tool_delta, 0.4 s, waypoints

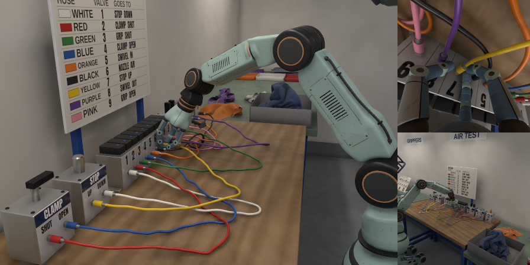R -122 409 1161, -49 87 11, -22 0 -97, 19, tips 0 -29 144, 10 7 147, -4 10 148. Base. Camera 461, 0 30 95, 100 1 0

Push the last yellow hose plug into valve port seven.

R497501502500501500505t500501500i497495498m481493502 B500500500
